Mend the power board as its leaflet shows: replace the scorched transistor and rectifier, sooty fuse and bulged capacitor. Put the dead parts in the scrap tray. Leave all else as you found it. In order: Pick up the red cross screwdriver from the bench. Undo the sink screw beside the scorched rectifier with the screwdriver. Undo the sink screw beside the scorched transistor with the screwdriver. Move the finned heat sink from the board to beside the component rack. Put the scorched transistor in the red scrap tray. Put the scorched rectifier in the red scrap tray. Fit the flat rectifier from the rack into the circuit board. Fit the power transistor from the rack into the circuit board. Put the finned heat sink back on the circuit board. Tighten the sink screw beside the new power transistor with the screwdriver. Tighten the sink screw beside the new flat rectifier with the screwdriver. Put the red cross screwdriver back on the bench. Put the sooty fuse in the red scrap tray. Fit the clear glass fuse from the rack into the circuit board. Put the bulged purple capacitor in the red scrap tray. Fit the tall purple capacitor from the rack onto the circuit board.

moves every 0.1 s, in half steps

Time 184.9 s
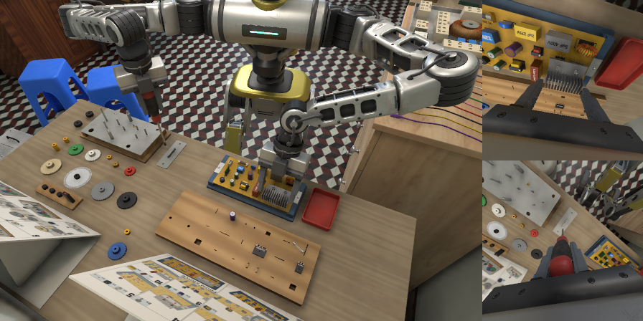C551 R439624396500600500592500540029e390587445 L518658350485594469590500456073e595582365

L500516500
L500516500
L500514500
L500510500
hold
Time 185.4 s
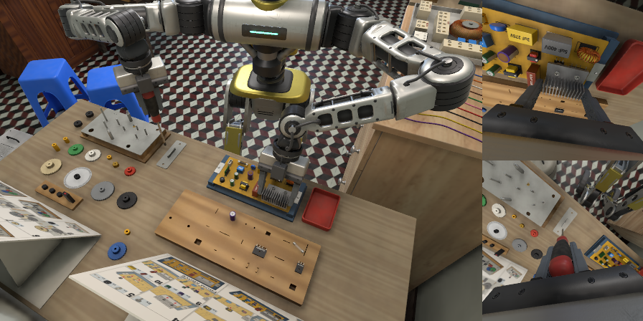C551 R439624396500600500592500540029e390587445 L518661350485594470590500456073e594584364

hold
hold
L500500500500500500460
L500500500500500500460
L498500500500500500490
L498500500500500500490
L500500500500500500490
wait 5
L498498500
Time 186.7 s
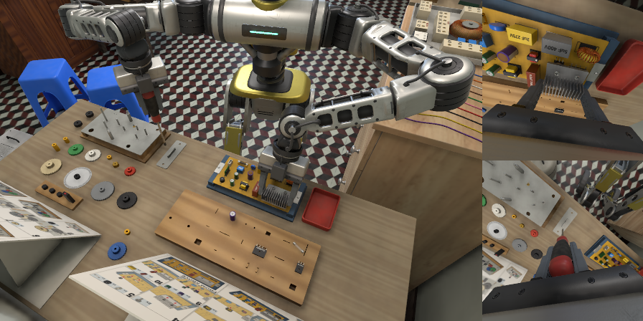C551 R439624396500600500592500540029e390587445 L518661350486594470590500456069e594584364

L498496500
L500494500
L500494500
L500494500e502490502
L500494500
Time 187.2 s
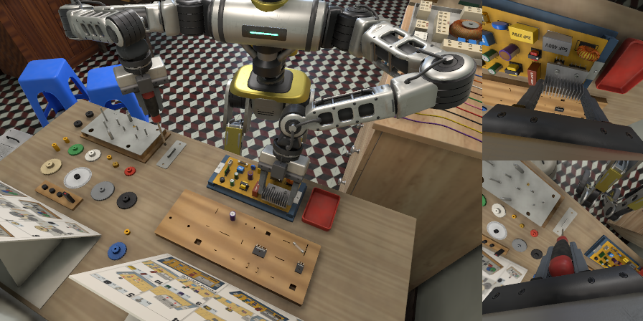C551 R439624396500600500592500540029e390587445 L518660349485594470590500456069e594583364

L500494500
L502496500
hold
hold
hold
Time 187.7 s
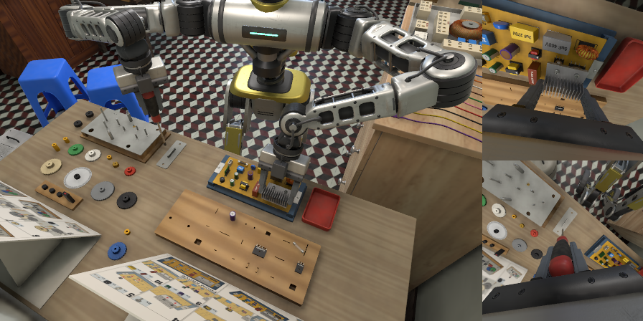C551 R439624396500600500592500540029e390588445 L518659349485594470590500456069e594583365

L500492500
L500480502
L500468502
L498462502
L496464498
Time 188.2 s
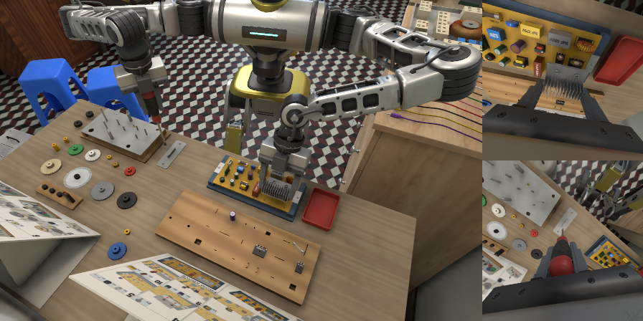C551 R439624396500600500592500540029e390588445 L518652350485594470590500456069e595580365

L491470493
L481480488
L471488485
L468494481
L468498479e469496493
